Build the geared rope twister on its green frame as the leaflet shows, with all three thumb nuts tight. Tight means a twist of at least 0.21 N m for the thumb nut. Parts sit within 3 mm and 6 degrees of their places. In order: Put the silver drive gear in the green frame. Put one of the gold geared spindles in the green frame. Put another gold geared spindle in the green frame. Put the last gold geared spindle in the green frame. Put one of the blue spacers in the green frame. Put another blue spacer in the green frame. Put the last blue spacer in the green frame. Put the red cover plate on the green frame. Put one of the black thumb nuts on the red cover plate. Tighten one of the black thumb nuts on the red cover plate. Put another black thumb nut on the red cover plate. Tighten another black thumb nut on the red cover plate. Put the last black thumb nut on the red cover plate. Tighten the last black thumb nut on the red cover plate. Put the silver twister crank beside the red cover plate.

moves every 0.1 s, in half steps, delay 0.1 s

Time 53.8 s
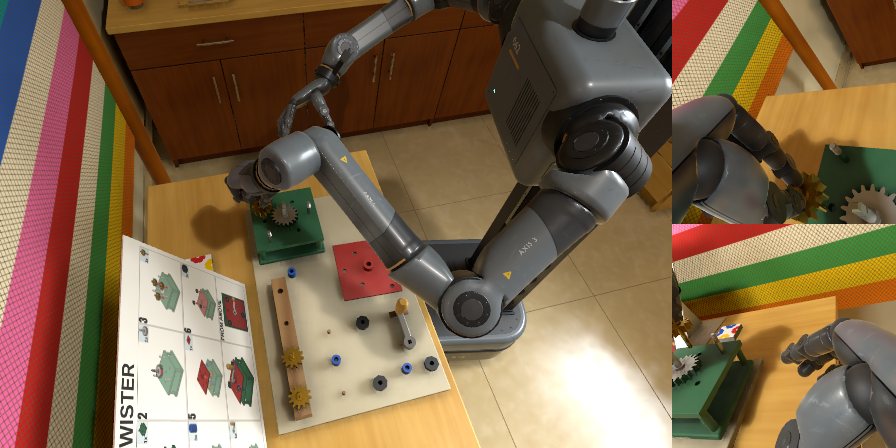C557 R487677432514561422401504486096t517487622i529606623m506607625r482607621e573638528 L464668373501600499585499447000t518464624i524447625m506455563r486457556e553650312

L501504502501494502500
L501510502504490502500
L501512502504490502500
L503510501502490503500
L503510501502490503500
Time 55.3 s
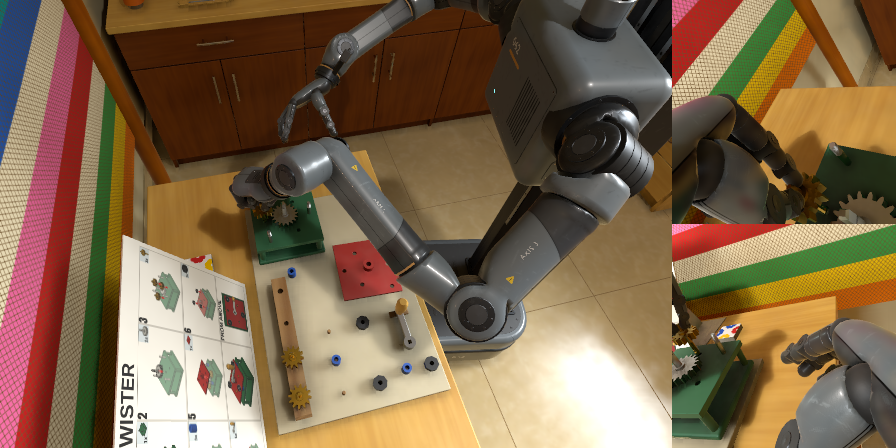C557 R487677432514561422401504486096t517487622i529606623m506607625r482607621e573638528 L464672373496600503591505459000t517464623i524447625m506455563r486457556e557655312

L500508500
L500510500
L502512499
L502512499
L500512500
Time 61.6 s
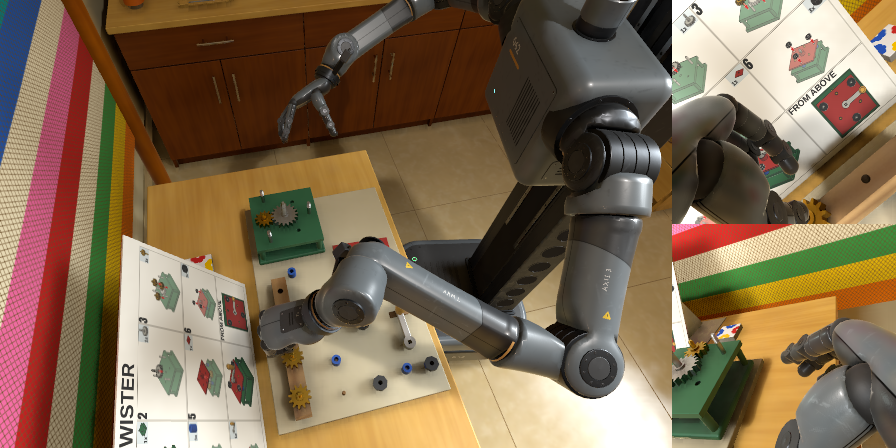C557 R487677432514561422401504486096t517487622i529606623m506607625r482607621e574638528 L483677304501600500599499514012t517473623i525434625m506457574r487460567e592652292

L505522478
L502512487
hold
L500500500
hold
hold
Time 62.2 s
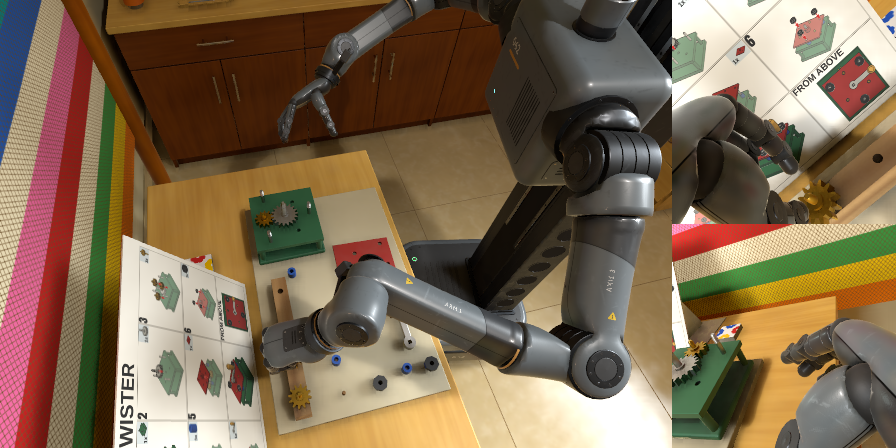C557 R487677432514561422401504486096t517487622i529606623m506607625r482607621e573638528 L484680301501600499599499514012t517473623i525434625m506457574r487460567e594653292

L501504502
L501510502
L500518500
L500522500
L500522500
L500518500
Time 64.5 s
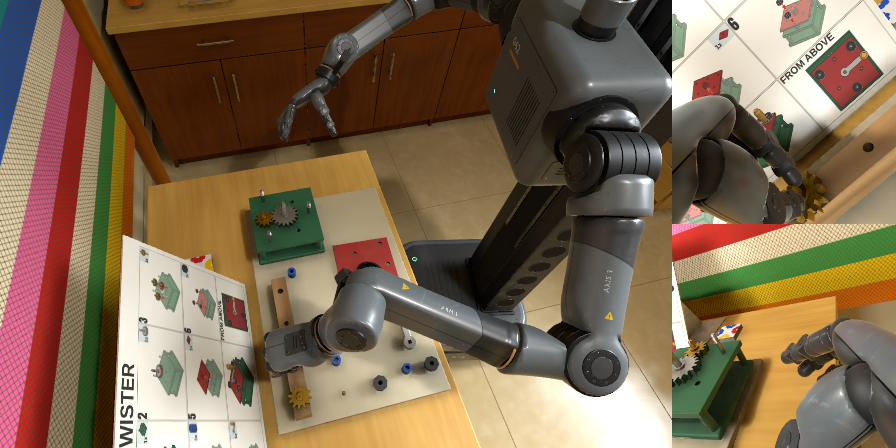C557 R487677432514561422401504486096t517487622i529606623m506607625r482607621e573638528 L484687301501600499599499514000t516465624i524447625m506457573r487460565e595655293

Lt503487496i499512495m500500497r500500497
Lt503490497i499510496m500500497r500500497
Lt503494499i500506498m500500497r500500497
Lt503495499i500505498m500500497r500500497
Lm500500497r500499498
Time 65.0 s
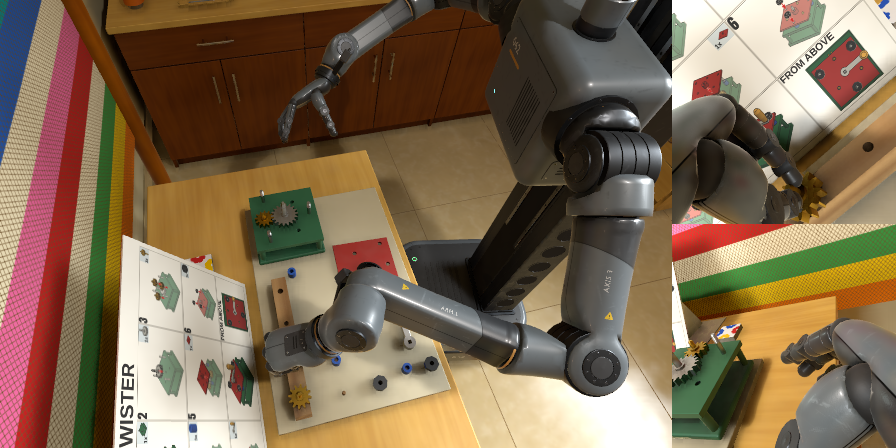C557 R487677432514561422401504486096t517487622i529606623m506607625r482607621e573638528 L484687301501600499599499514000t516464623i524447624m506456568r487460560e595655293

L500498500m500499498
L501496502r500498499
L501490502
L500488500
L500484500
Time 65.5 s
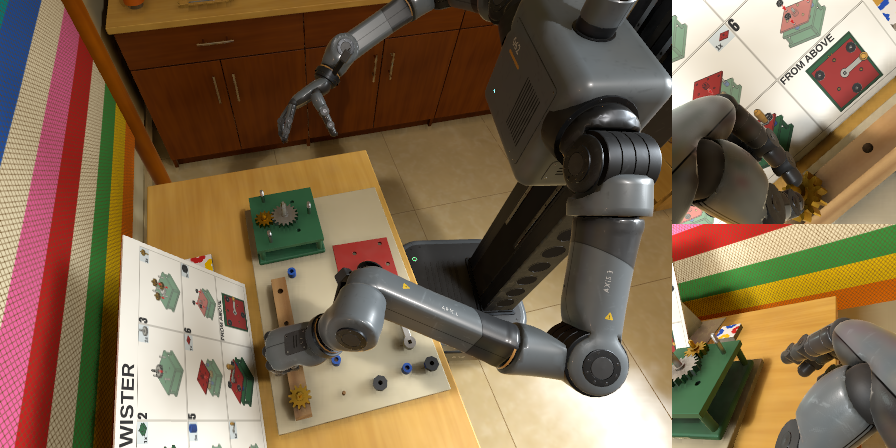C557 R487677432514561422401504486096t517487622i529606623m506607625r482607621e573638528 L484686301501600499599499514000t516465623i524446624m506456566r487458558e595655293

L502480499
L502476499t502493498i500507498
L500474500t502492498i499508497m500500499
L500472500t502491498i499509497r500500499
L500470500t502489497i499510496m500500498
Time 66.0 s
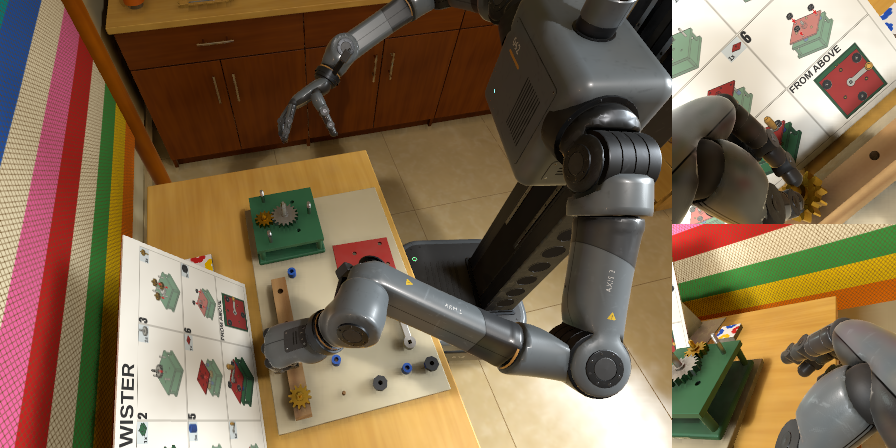C557 R487677432514561422401504486096t517487622i529606623m506607625r482607621e573638528 L484681301501600499599499514000t516464623i524446625m506456565r487458558e594653292

L499468503t503488496i499512495
L499464503t503487496i499513495
L500462504
L499460510i499513494
L498462523t504488496
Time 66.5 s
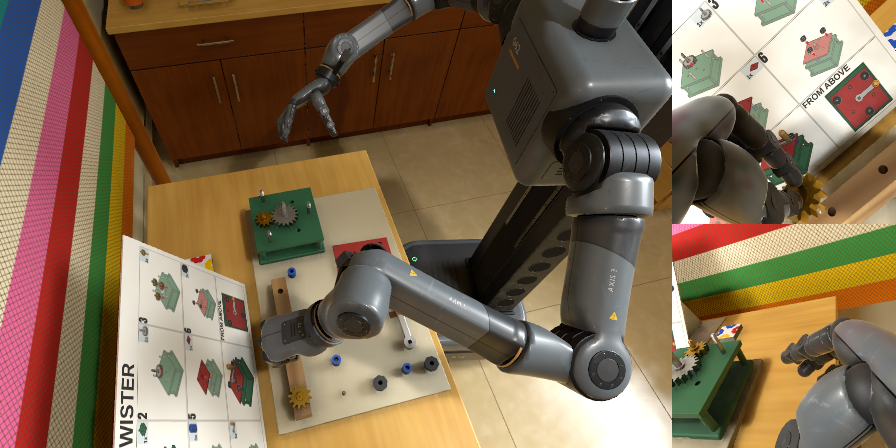C557 R487677432514561422401504486096t517487622i529606623m506607625r482607621e573638528 L484672302501600499599499514000t515463623i524447625m506456564r487458557e592650290

L500466538
L500474554
L498482569
L498490581
L498494588
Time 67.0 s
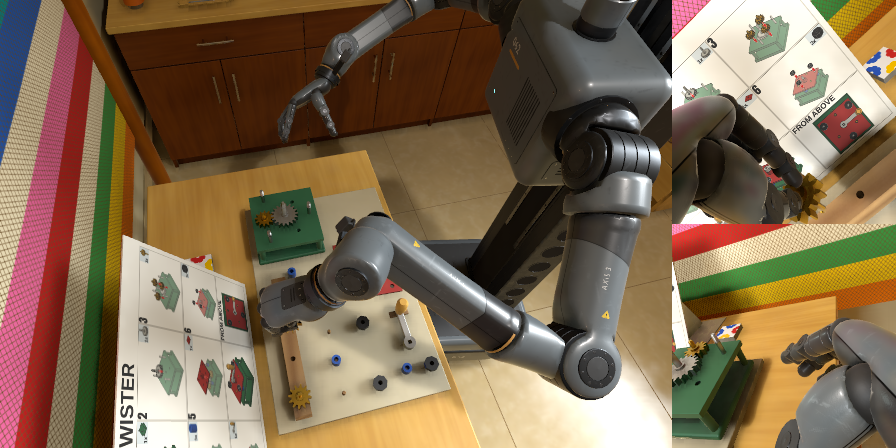C557 R487677432514561422401504486096t517487622i529606623m506607625r482607621e573638528 L484665315501600499599499514000t515464623i524447624m506456564r487458557e586650292

L499496593
L500498594502500499500e458504519
L499498593
L499500593
L499502590
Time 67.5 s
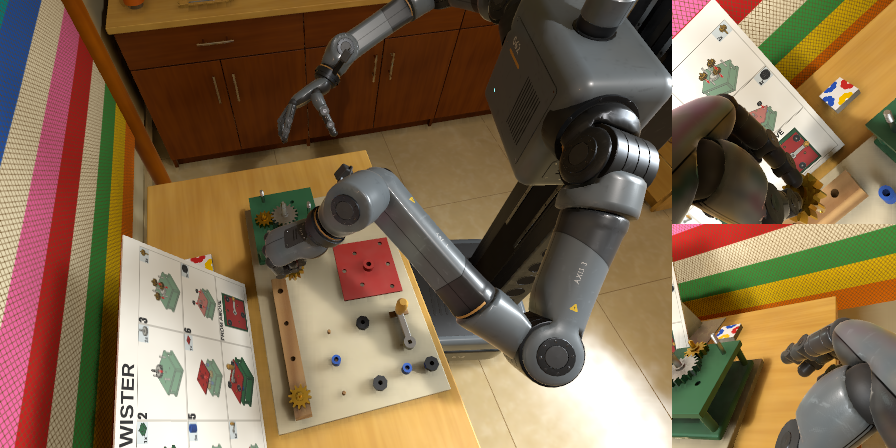C557 R487677432514561422401504486096t517487622i529606623m506607625r482607621e574638528 L483664340502600500599498514000t515464623i524447624m506456564r487458557e574652298

L499502585t505488496i499512495r500499499
L501504577
L500508568
L500510557
L500510545
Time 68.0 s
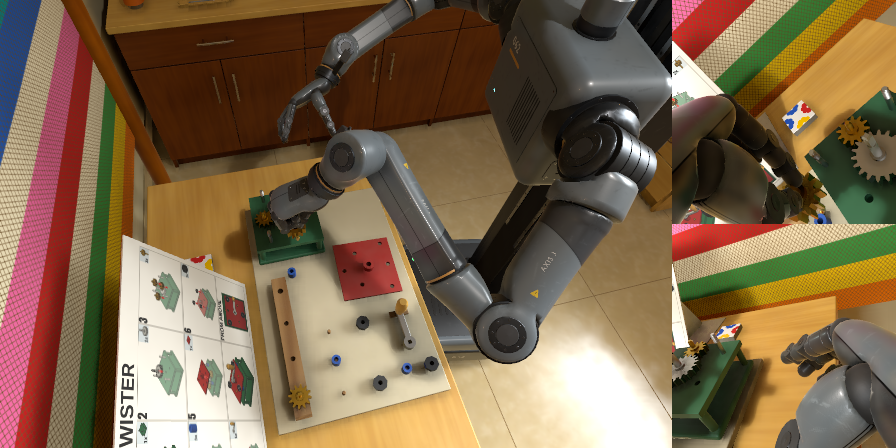C557 R487677432514561422401504486096t517487622i529606623m506607625r482607621e574638528 L483666361502600500599498514000t516463623i524447625m506456564r486457556e564655306

L501512532
L501512521
L500510512
hold
hold
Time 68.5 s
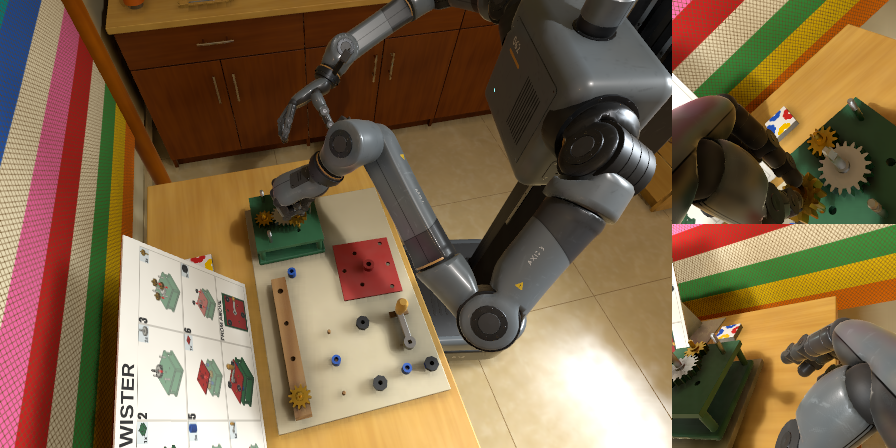C557 R487677432514561422401504486096t517487622i529606623m506607625r482607621e574638528 L483669368502600500599498514000t516463623i524447625m506456564r486457556e562657309

hold
L502500499499504503500
L503502501499508503500
L503506501500514504500
L503508501501518506500
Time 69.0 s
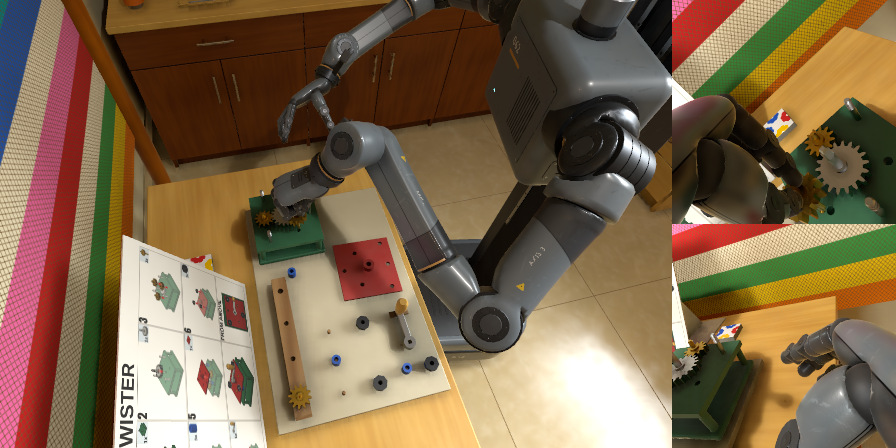C557 R487677432514561422401504486096t517487622i529606623m506607625r482607621e574638528 L483669368500600500600500510000t516463623i524447625m506456564r486457556e564657308

L504508500500516507500
L503506501499514506500
L501506502500512504500t506488496i499513494
L501504502
hold
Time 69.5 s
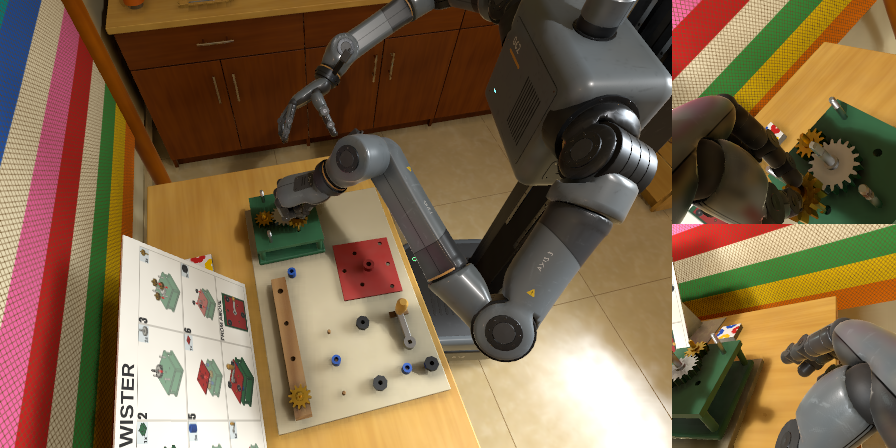C557 R487677432514561422401504486096t517487622i529606623m506607625r482607621e574638528 L484671368495600500600505497000t517464623i524447624m506456564r486457556e568657305

L502500499500502500500
hold
L500498500
hold
L499498503497508499500
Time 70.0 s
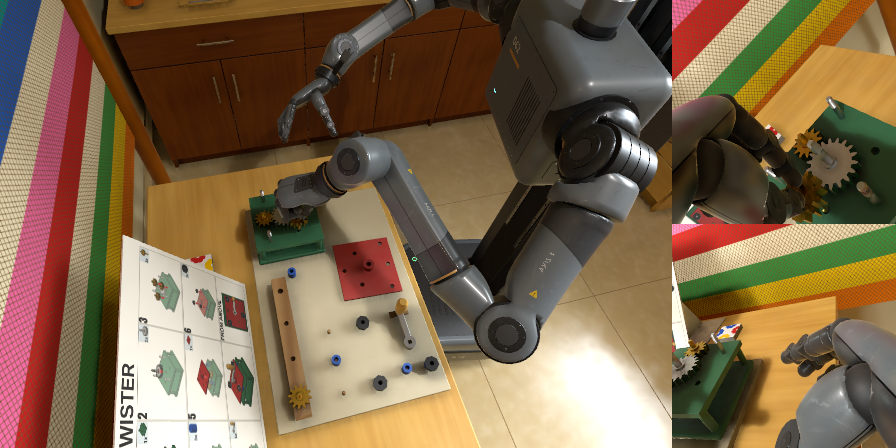C557 R487677432514561422401504486096t517487622i529606623m506607625r482607621e574638528 L484672368495600500600505495000t517464623i524447624m506456564r486457556e569657305

L500500504494518499500
L499500503494520499500
L500502500497516499500
L500504500
L500508500
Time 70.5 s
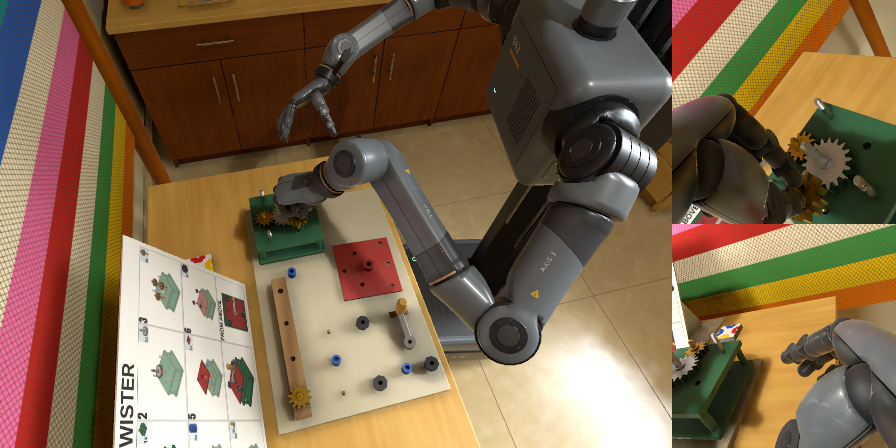C557 R487677432514561422401504486096t517487622i529606623m506607625r482607621e574638528 L483672368496600497598504482000t517464623i524447624m506456564r486457556e569655303

L500510500t503487496
L500512500
L502514499e504498495
L502512499
L500510500
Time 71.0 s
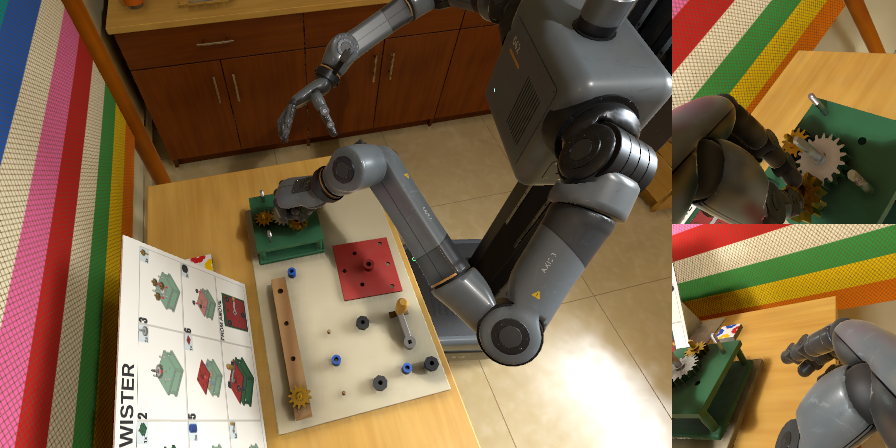C557 R487677432514561422401504486096t517487622i529606623m506607625r482607621e574638528 L483675368496600497598504482000t517464623i524447624m506456564r486457556e570656303

L501508502
hold
L500500500
hold
hold
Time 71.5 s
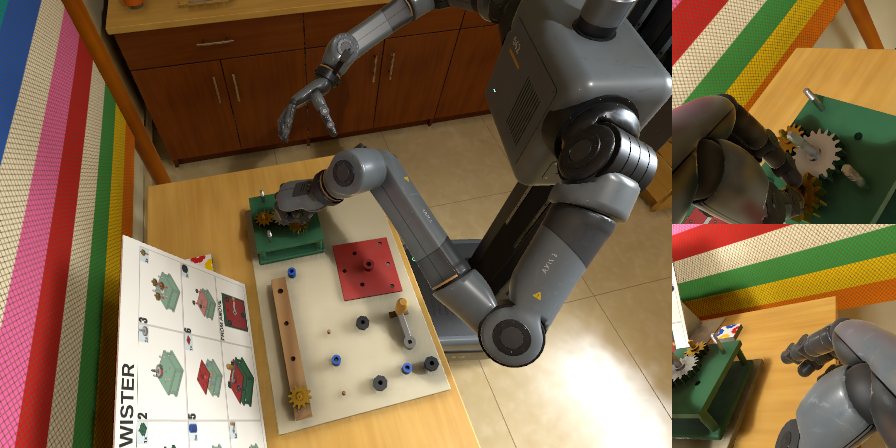C557 R487677432514561422401504486096t517487622i529606623m506607625r482607621e573638528 L483677368496600497598504482000t517464623i524447624m506456564r486457556e570656303

L500498500500496500500
L500500500500492500500
L500504500500492500500
L500506500
L500506500
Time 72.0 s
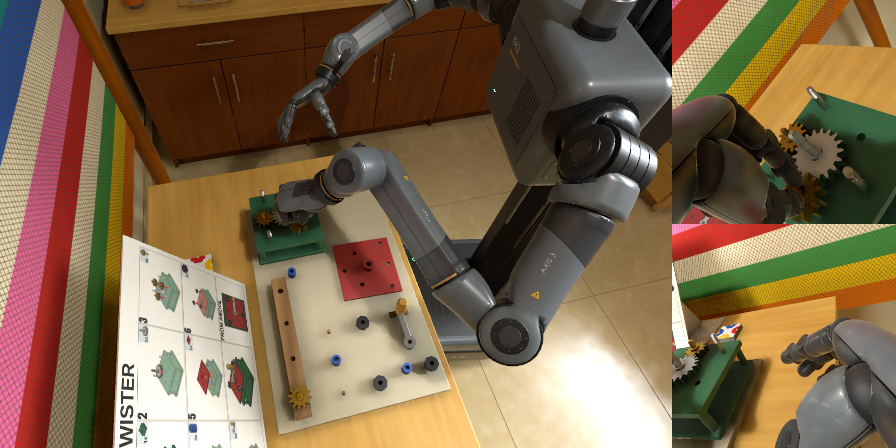C557 R487677432514561422401504486096t517487622i529606623m506607625r482607621e574638528 L483678368496600497599504487000t517464623i524447624m506456564r486457556e570657304

L500508500
L502508499
L503508501
L500506500
L500506500
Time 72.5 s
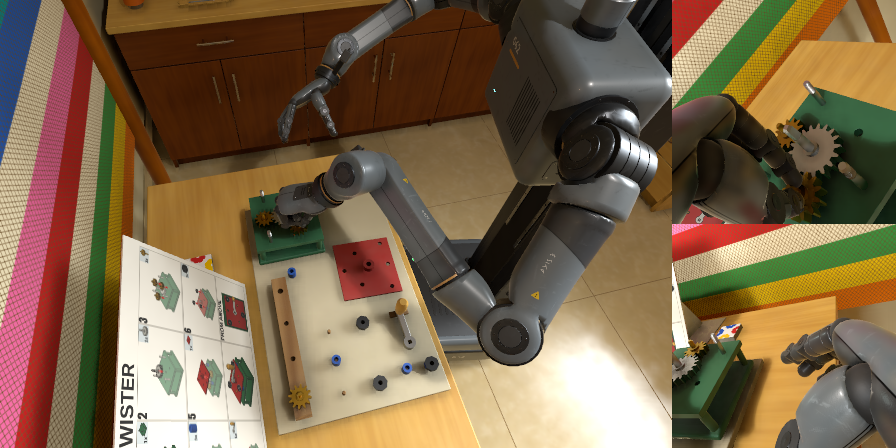C557 R487677432514561422401504486096t517487622i529606623m506607625r482607621e574638528 L483680368496600497599504487000t517464623i524447624m506456564r486457556e571658304

hold
hold
hold
Lt502493498i499506498
Lt500501500i500501500
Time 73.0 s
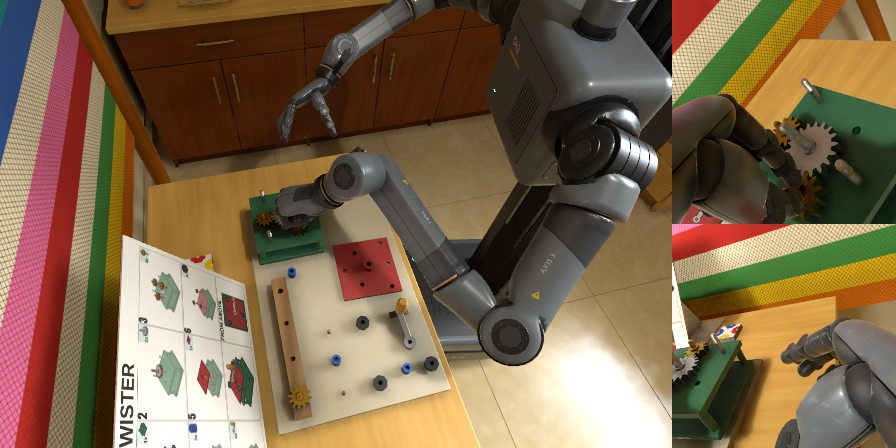C557 R487677432514561422401504486096t517487622i529606623m506607625r482607621e574638528 L483680368496600497599504487000t517464623i524447624m506456564r486457556e571658304

Li500499500
Lt500502500i500499499
Lt500502500i500498500
Lt500502500i500497500
Lt501507500i501491500m500501504r500502504
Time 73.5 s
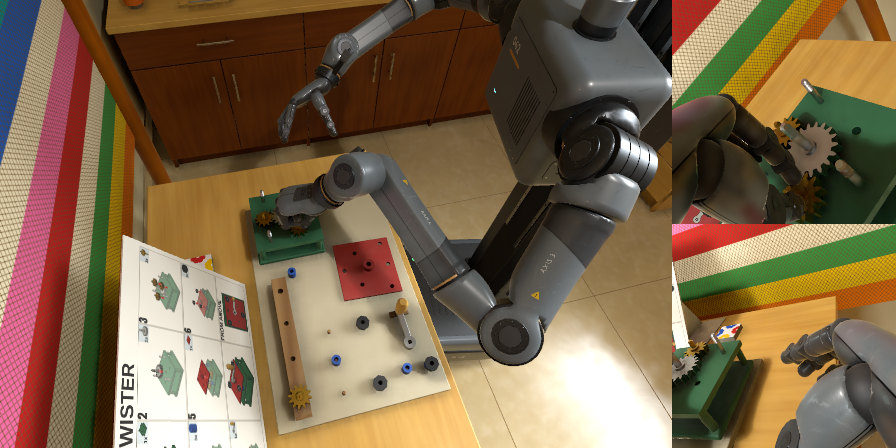C557 R487677432514561422401504486096t517487622i529606623m506607625r482607621e574638528 L483680368496600497599504487001t516467624i524444625m506456564r486457556e571658304

Lt501505500i501491500m500500506r500501505
Lm500500506r500501505
Lt500501500m500500506r500501506
Lm500500505
Lm500500504r500501504
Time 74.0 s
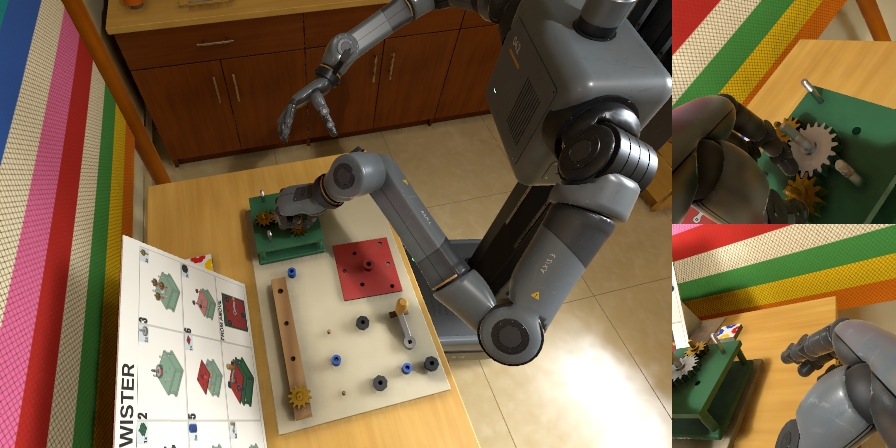C557 R487677432514561422401504486096t517487622i529606623m506607625r482607621e574638528 L483680368496600497599504487010t517472624i525435625m506456573r487459564e571658304

hold
hold
L501484497r500500501
L500464496
L500454488
L501452478
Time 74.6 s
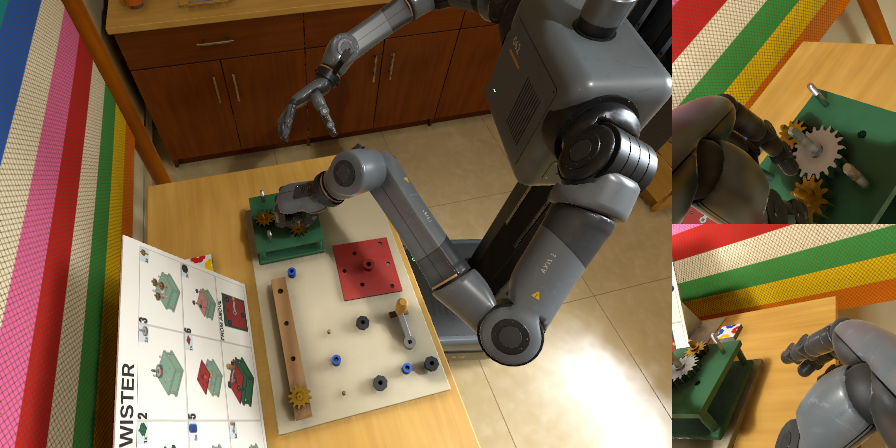C557 R487677432514561422401504486096t517487622i529606623m506607625r482607621e574638528 L483676368496600497599504487011t517472624i525435625m506456575r487460567e569656303

L503458463
L504464450t500501500i500499500
L504478439500498500500
L505486431502496499500
L505496429501494497500
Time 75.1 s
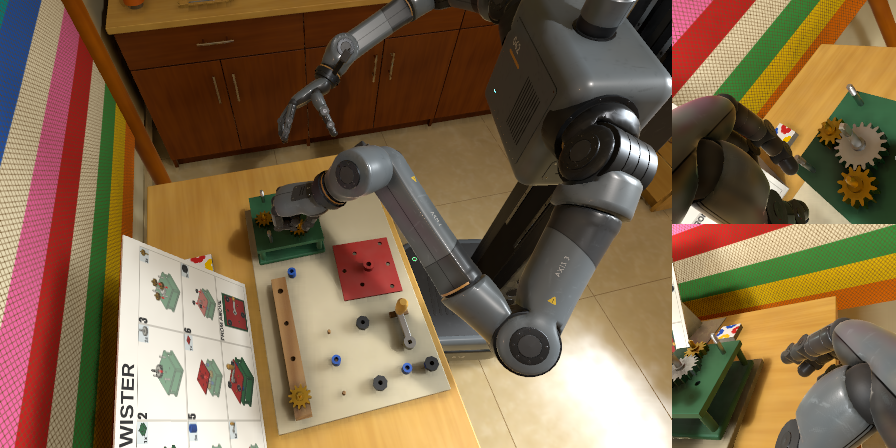C557 R487677432514561422401504486096t517487622i529606623m506607625r482607621e574638528 L484667355496600497599504488012t517473624i525434625m506456575r487459567e575651296

L505500429501494497500
L504502427501494497500
L505504424501494497500
L505504424499492498500
L504504427499492498500
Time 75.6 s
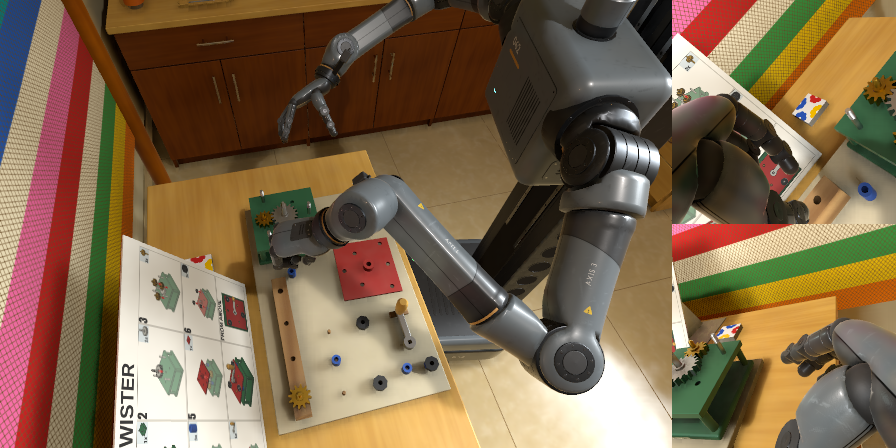C557 R487677432514561422401504486096t517487622i529606623m506607625r482607621e574638528 L485667335498600498600502493012t517473624i525434625m506456575r487459567e586648291

L504504427501494497500
L504506427502494499500e531484485
L503506425501492497500
L504504427499492498500
L504504427499494498500
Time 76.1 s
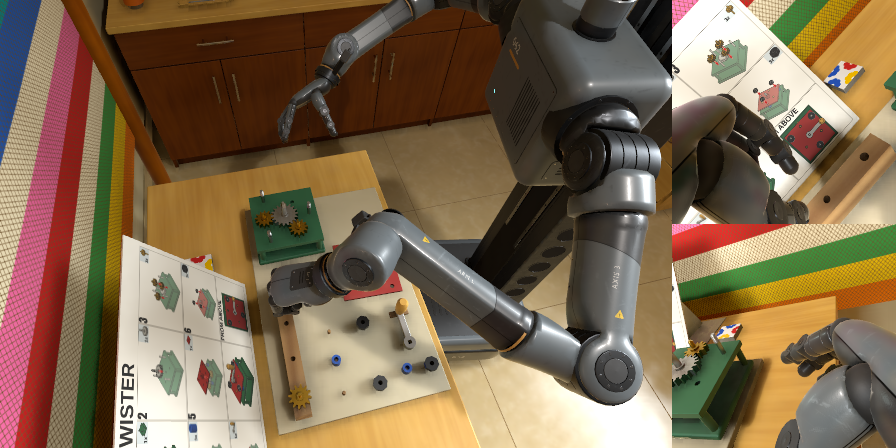C557 R487677432514561422401504486096t517487622i529606623m506607625r482607621e574638528 L486668315500600499600500500012t517473624i525434625m506456575r487459567e593645287

L504506427501494497500
L502510428501494497500
L502516431500494500500
L503526437500496500500
L505532443
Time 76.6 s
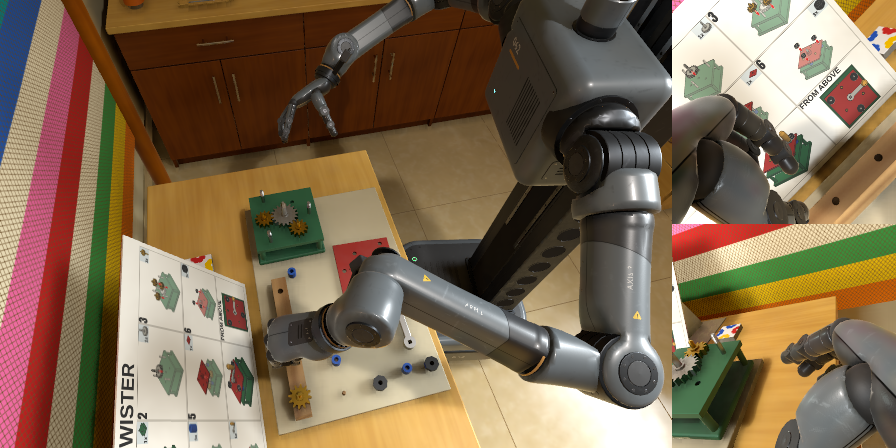C557 R487677432514561422401504486096t517487622i529606623m506607625r482607621e574638528 L487671296501600500600499505012t517473624i525434625m506456575r487459567e598644286

L504534453
L502532461
L503528470
L502522477
L502512487
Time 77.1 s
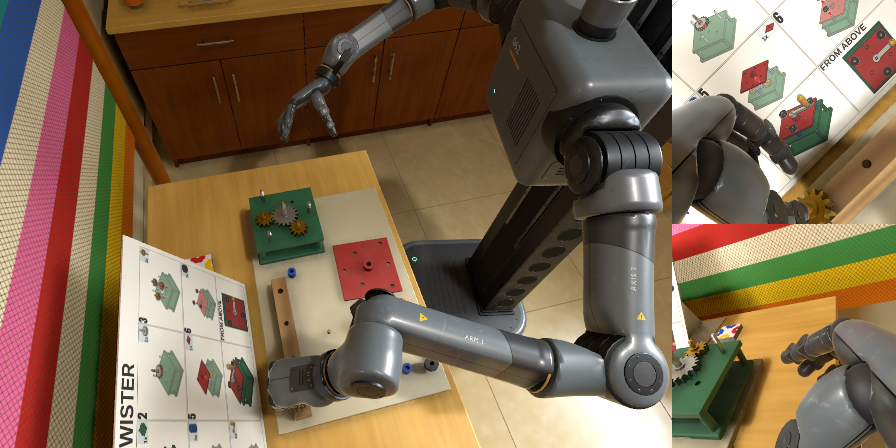C557 R487677432514561422401504486096t517487622i529606623m506607625r482607621e573638528 L488680285502600500600499505012t517473624i525434625m506456575r487459567e600645287

hold
hold
hold
hold
L500504500
L502510499
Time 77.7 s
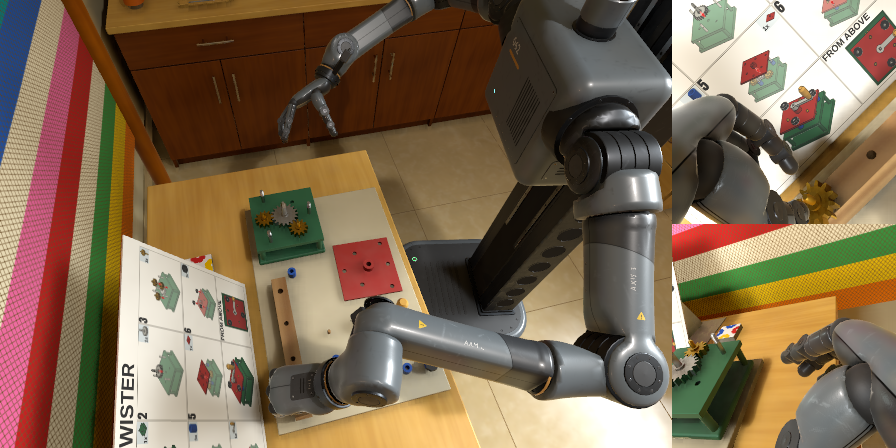C557 R487677432514561422401504486096t517487622i529606623m506607625r482607621e573638528 L488681284501600499600499505012t517473624i525434625m506456575r487459567e600645287

L502518499
L502522499
L502522499
L502518499
L501514497
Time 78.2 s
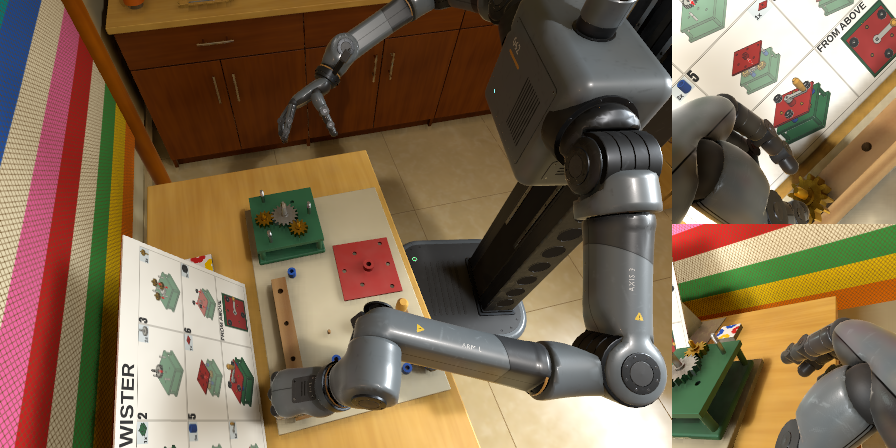C557 R487677432514561422401504486096t517487622i529606623m506607625r482607621e573638528 L488685284501600499600499505012t517473624i525434625m506456575r487459567e601647288

L501510497
L500504500
hold
hold
Lt500495500i500504500
hold
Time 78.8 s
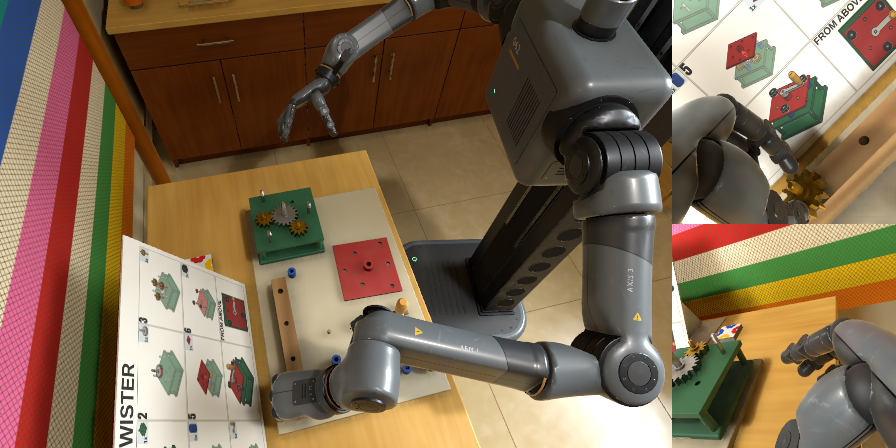C557 R487677432514561422401504486096t517487622i529606623m506607625r482607621e573638528 L488687283501600499600499505012t517473624i525434625m506456575r487459567e601648288

Lt500495500i500504500
Lt500495500i500504500
Lt500496500i500504500
Lt500496500i500505500
Lt500495500i500505500
